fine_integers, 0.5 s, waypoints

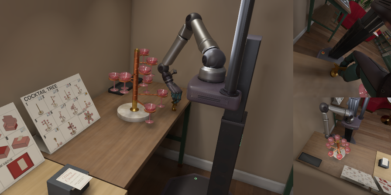R 294 -182 68, -1 0 -100, -96 29 1, 0, tips 15 39 123, 19 53 125, 6 50 124, -10 40 60, -21 39 54. Base. Camera -151 1326 775, 37 -84 -41, -90 -42 6
29442,-18173,6802,18701,-25204,-133,0,1547,3855,12320,1947,5257,12459,619,5041,12382,-989,4007,6004,-2105,3919,5440,0,0,0

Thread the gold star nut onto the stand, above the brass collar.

29451,-18166,6837,18703,-25208,-129,0,1763,6564,10953,2017,3952,11895,493,3877,11690,-984,4167,5640,-2120,4062,5167,1,9,5
